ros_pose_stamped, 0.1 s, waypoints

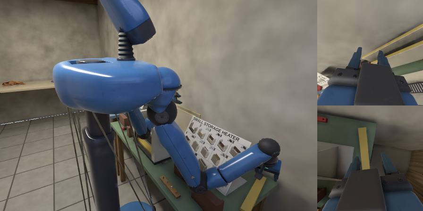R 547 -418 139, 46 10 -88, 34 -94 7, 64. L 580 317 318, 87 18 -46, -25 -64 -73, 49. Base. Camera -229 -712 708, 48 81 -32, 86 -51 0
right_pose: {position: {x: 0.5468, y: -0.4183, z: 0.1392}, orientation: {x: -0.954, y: -0.175, z: -0.245, w: 0.010}}
right_gripper: {position: 0.0636}
left_pose: {position: {x: 0.5798, y: 0.3168, z: 0.3178}, orientation: {x: -0.794, y: 0.312, z: -0.437, w: 0.285}}
left_gripper: {position: 0.0487}
base: {forward: 0.0000, left: 0.0000, turn_left: 0.000}

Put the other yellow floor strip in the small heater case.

right_pose: {position: {x: 0.5677, y: -0.3997, z: 0.0934}, orientation: {x: -0.969, y: -0.152, z: -0.192, w: 0.018}}
right_gripper: {position: 0.0686}
left_pose: {position: {x: 0.5796, y: 0.3169, z: 0.3174}, orientation: {x: -0.794, y: 0.313, z: -0.437, w: 0.284}}
base: {forward: 0.0002, left: -0.0004, turn_left: 0.000}
